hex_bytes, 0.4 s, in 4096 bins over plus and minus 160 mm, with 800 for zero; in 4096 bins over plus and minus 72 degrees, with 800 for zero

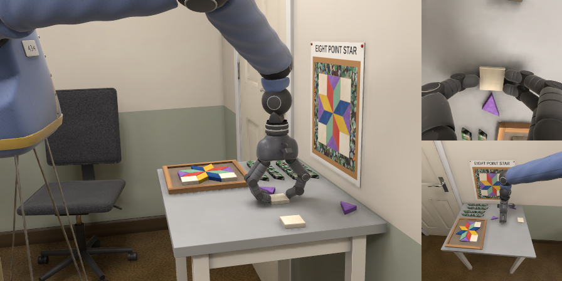R 161 437 1173, 0 100 0, -99 0 -17, 45, tips 0 -35 158, 15 33 160, -15 33 160. Base. Camera 446, -1 22 97, 100 4 0

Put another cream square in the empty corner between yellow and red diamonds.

80380080B800800800D4280084D7EE8007BE7F78007BD7F7800800800
